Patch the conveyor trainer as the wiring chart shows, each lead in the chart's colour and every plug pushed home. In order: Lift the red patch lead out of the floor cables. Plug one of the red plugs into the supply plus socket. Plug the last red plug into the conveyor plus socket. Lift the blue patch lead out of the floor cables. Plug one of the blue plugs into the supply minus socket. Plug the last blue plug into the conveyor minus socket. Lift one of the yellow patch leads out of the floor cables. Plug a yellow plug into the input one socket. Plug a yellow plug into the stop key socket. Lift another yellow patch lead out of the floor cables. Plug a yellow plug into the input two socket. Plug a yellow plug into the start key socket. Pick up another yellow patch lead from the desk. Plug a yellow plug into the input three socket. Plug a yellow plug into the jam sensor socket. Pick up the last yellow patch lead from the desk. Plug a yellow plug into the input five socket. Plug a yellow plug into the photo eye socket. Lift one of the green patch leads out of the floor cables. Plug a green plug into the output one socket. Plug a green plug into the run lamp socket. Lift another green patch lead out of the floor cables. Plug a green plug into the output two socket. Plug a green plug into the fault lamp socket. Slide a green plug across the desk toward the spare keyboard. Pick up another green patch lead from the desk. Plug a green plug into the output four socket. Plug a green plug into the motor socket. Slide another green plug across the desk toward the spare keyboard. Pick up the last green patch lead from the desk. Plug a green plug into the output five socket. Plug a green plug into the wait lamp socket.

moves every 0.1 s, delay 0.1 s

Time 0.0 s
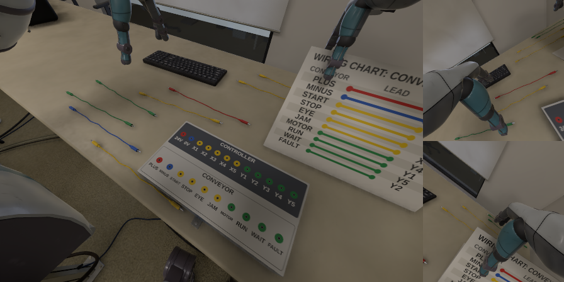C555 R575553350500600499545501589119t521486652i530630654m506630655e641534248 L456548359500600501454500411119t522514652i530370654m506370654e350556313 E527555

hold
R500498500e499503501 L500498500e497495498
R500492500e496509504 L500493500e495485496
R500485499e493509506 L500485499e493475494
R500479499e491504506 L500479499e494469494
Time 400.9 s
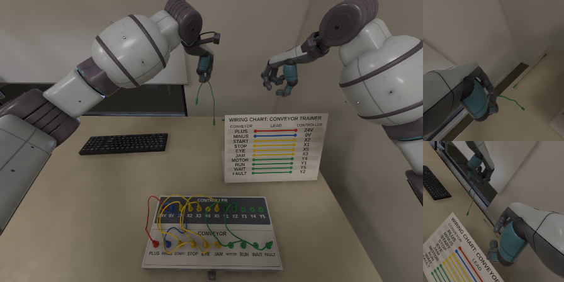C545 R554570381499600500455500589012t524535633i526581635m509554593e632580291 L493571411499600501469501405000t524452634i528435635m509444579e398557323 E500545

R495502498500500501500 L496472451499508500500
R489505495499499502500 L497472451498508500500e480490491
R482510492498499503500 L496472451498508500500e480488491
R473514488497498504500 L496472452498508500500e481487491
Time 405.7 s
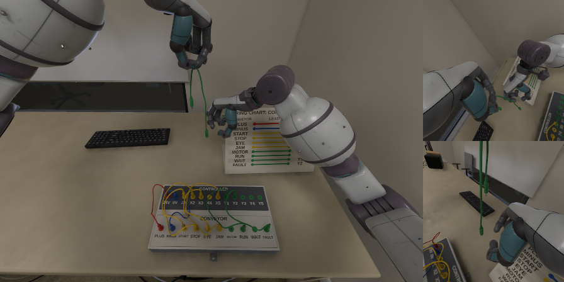C545 R502596357469593479444500583012t524535633i526581635m509554593e611608290 L488538355499600500441500419000t524452634i528435635m509444579e377545313 E500545

B497501500
B496501500
B496500500
B496500500
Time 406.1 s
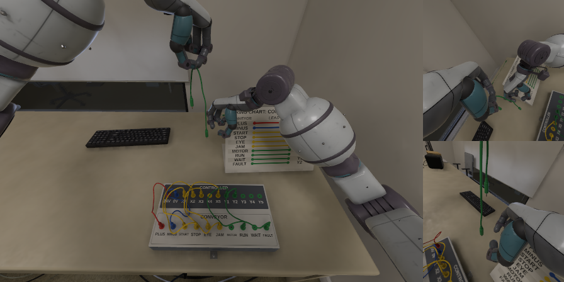C545 R502596357469593479444500583012t524535633i526581635m509554593e612608290 L488538355499600500441500419000t524452634i528435635m509444579e377545313 E500545

B496501500
B495501500
B495500500
B495500500
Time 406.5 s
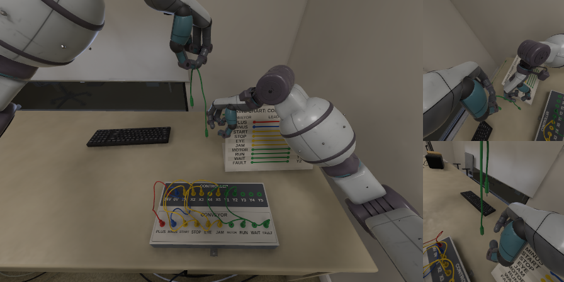C545 R502596357469593479444500583012t524535633i526581635m509554593e612608290 L488538355499600500441500419000t524452634i528435635m509444579e377545313 E500545

B495501500
B494501500
B494501500
B494501500
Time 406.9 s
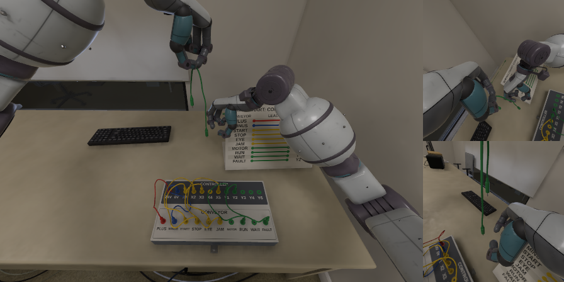C545 R502596357469593479444500583012t524535633i526581635m509554593e612608290 L488538355499600500441500419000t524452634i528435635m509444579e377545313 E500545

B495500500
B495500500
B495501500
B494501500
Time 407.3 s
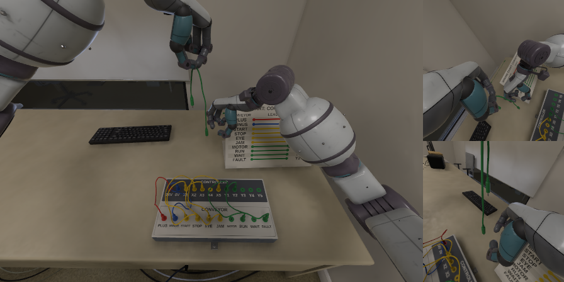C545 R502596357469593479444500583012t524535633i526581635m509554593e611608290 L488538355499600500441500419000t524452634i528435635m509444579e377545313 E500545

B494501500
B494500500
B495500500
B495501500
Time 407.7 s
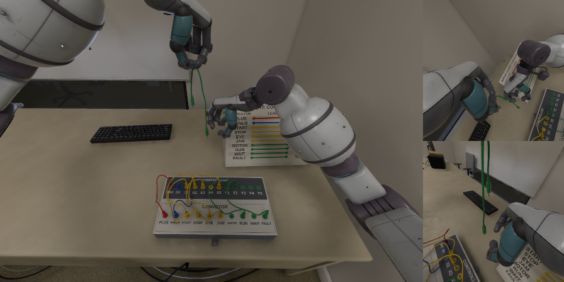C545 R502596357469593479444500583012t524535633i526581635m509554593e612608290 L488538355499600500441500419000t524452634i528435635m509444579e377545313 E500545

B495501500
B495501500
B495500500
B495500500
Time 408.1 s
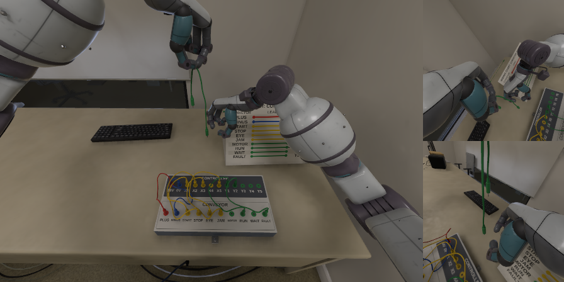C545 R502596357469593479444500583012t524535633i526581635m509554593e612608290 L488538355499600500441500419000t524452634i528435635m509444579e377545313 E500545

B495500500
B496501500
B496501500
B497501500
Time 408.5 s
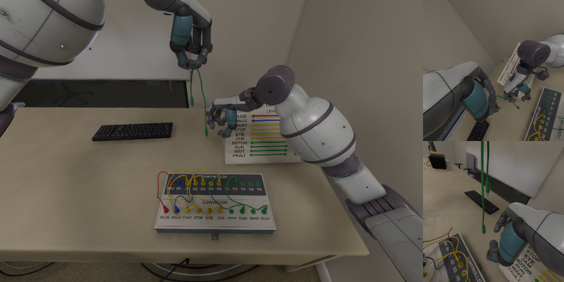C545 R502596357469593479444500583012t524535633i526581635m509554593e611608290 L488538355499600500441500419000t524452634i528435635m509444579e377545313 E500545

B497500500
B497500500
hold
B498500500
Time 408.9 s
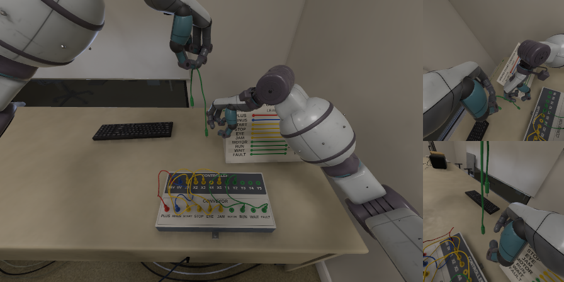C545 R502596357469593479444500583012t524535633i526581635m509554593e611608290 L488538355499600500441500419000t524452634i528435635m509444579e377545313 E500545

hold
B498501500
hold
hold
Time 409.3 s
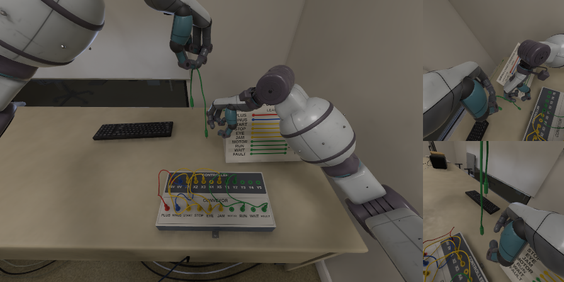C545 R502596357469593479444500583012t524535633i526581635m509554593e611608290 L488538355499600500441500419000t524452634i528435635m509444579e377545313 E500545

hold
B498500500
B496500500
B494500500
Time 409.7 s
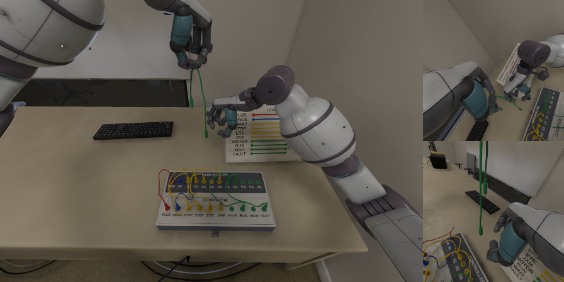C545 R502596357469593479444500583012t524535633i526581635m509554593e611608289 L488539355499600500441500419000t524452634i528435635m509444579e377545312 E500545

B492501500
B491501500
B491501500
B492501500
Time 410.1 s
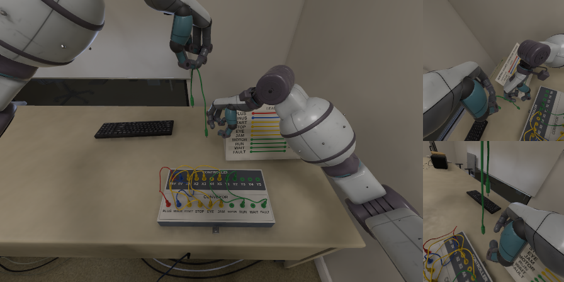C545 R502596357469593479444500583012t524535633i526581635m509554593e612608290 L488538355499600500441500419000t524452634i528435635m509444579e377545314 E500545

B494501500
hold
hold
hold
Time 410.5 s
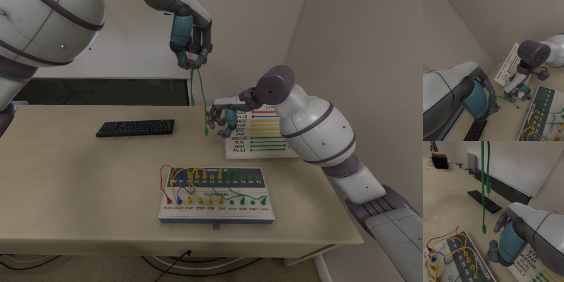C545 R502596357469593480444500583012t524535633i526581635m509554593e612608290 L488538355499600501441500419000t524452634i528435635m509444579e377545313 E500545

hold
B499500500
B498500500
B497500500
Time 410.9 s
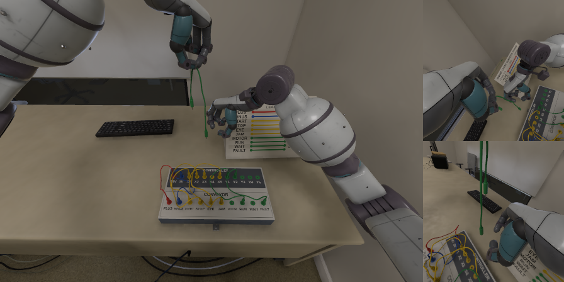C545 R502596357469593479444500583012t524535633i526581635m509554593e612608290 L488538355499600500441500419000t524452634i528435635m509444579e377545313 E500545

B497500500
B497500500
B497501500
B497501500
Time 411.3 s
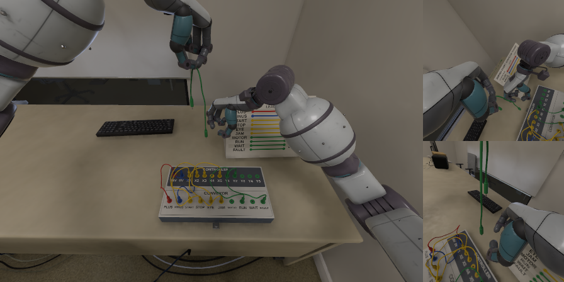C545 R502596357469593479444500583012t524535633i526581635m509554593e611608290 L488538355499600500441500419000t524452634i528435635m509444579e377545313 E500545

B497501500
B496500500
B495500500
B495500500
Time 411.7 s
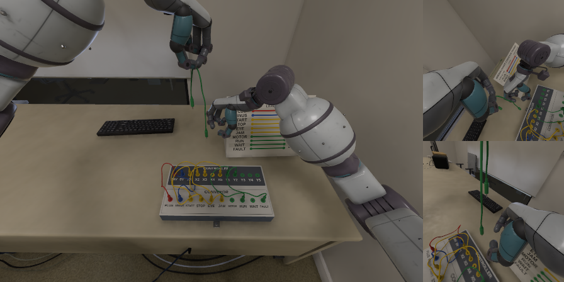C545 R502596357469593479444500583012t524535633i526581635m509554593e612608290 L488538355499600500441500419000t524452634i528435635m509444579e377545313 E500545

B496501500
B495501500
B495501500
B495500500
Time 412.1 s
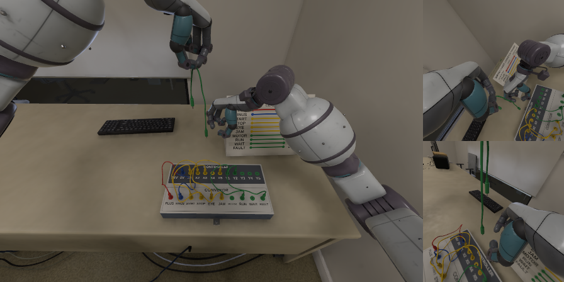C545 R502596357469593479444500583012t524535633i526581635m509554593e612608290 L488538355499600500441500419000t524452634i528435635m509444579e377545313 E500545

B495500500
B494501500
B494501499
B494501500
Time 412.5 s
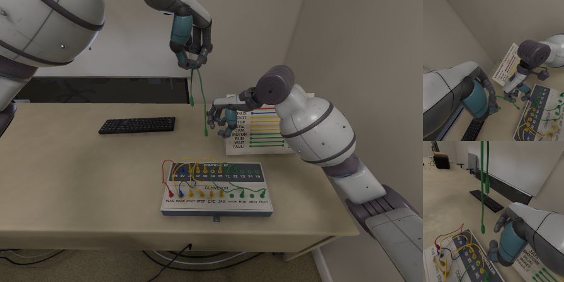C545 R502596357469593479444500583012t524535633i526581635m509554593e611608290 L488538355499600500441500419000t524452634i528435635m509444579e377545313 E500545

B495500500
B495500500
B494501500
B494501500
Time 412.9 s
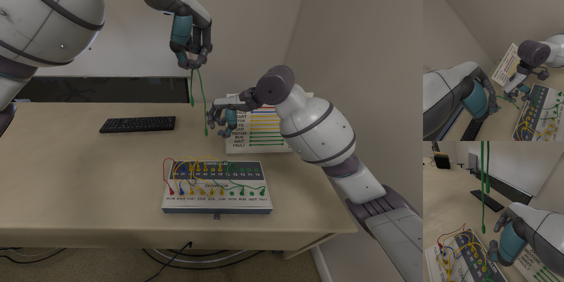C545 R502596357469593479444500583012t524535633i526581635m509554593e611608290 L488538355499600500441500419000t524452634i528435635m509444579e377545313 E500545

B494501500
B495501500
B495501500
B495500500
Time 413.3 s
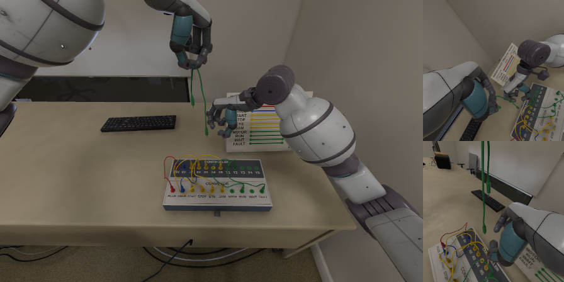C545 R502596357469593479444500583012t524535633i526581635m509554593e612608290 L488538355499600500441500419000t524452634i528435635m509444579e377545313 E500545

B495500500
B495500500
B495501500
B496501500
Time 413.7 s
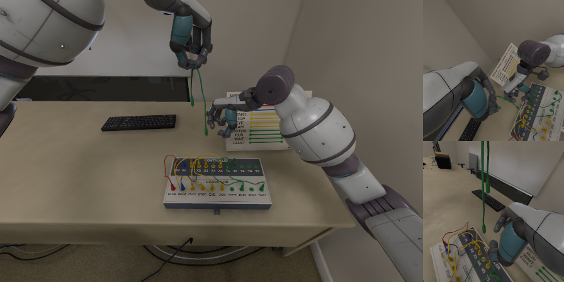C545 R502596357469593479444500583012t524535633i526581635m509554593e611608290 L488538355499600500441500419000t524452634i528435635m509444579e377545313 E500545

B496501500
B496500500
B496500500
B497500500
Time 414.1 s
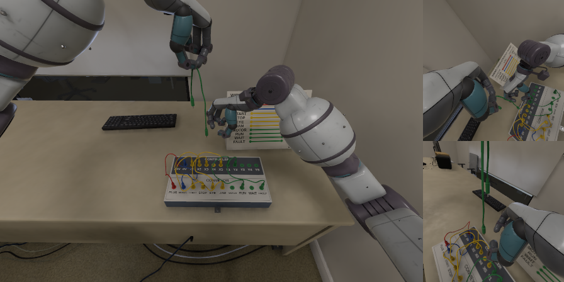C545 R502596357469593479444500583012t524535633i526581635m509554593e612608290 L488538355499600500441500419000t524452634i528435635m509444579e377545313 E500545

B497500500
hold
B498501500
hold
